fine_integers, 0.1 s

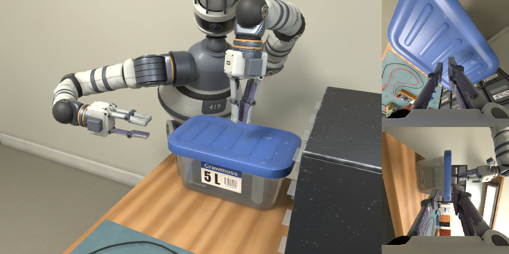R 311 -303 128, 56 82 -8, 6 6 100, 33. L 465 -98 200, 12 -10 -99, 1 100 -10, 12. Camera 1098 -434 511, -85 29 -44, 32 95 0
31069,-30283,12770,6258,19649,18236,3261,46473,-9806,19961,38,30195,-1504,1160

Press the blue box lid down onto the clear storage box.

31062,-30268,12786,6246,19643,18249,3262,47190,-10453,17215,35,30004,-1688,0
